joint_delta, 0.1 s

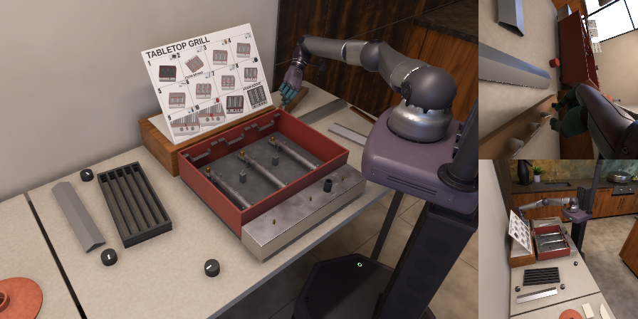R joints 58 100 80 28 -46 99 -160, 558 -319 66, 40 23 -89, -49 87 0, 7, tips 16 32 124, 16 63 125, 6 43 73, -10 40 65, -21 39 59. Torso joints 786. Base. Camera 57 907 833, 39 -67 -64, -86 -51 1

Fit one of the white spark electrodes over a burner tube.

R495506498489499499492493t499502500i500497500m500500498r500500498l500500498 B500500500
